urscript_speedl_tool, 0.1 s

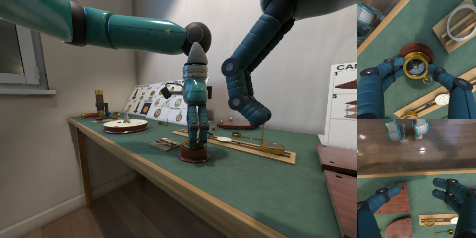R 108 21 106, -1 100 0, -74 0 67, 57, tips 0 -38 136, 12 37 137, -12 37 137. L 39 107 332, 0 100 -1, -9 0 100, 42, tips 0 29 145, 12 -29 146, -12 -30 147. Base. Camera 154, 0 17 99, 100 0 0

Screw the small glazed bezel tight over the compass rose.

speedl(in_tool([0.000, 0.000, 0.000, 0.00, 0.00, 0.00]), a=5) # right
rq_move(140) # right
set_thumb([0.000, 0.000, 0.000]) # right
set_index([0.000, 0.000, 0.000]) # right
set_middle([0.000, 0.000, 0.000]) # right
speedl(in_tool([0.000, 0.000, 0.000, -0.02, -0.01, 2.10]), a=5) # left
rq_move(200) # left
set_thumb([0.000, 0.000, 0.000]) # left
set_index([0.000, 0.000, 0.000]) # left
set_middle([0.000, 0.000, 0.000]) # left
set_base([0.000, 0.000, 0.00])
